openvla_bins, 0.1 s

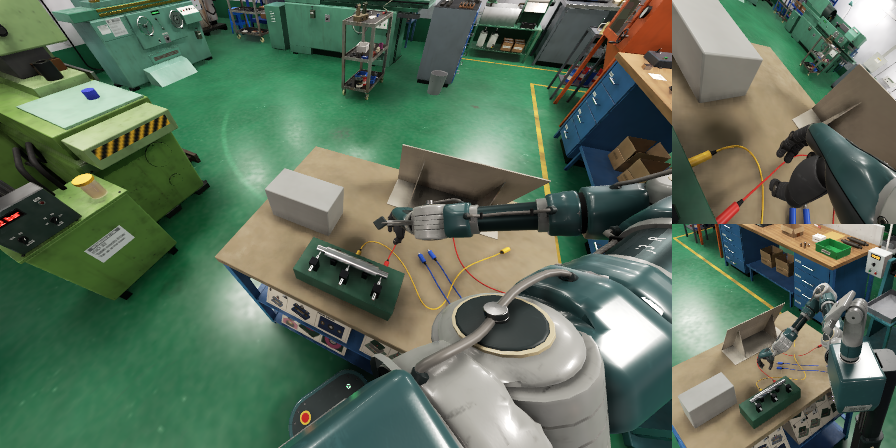R 181 33 694, -2 61 79, -2 -79 61, 31, tips 15 24 125, 24 70 125, 6 70 126, -10 40 66, -22 39 59. Base. Head -30 52. Camera 686, 0 -61 -79

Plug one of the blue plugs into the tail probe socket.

133 128 128 128 137 138 82 128 128 128 128 128 128 128 128 128 128 128 128 128 128 128 128 128 128 128 128
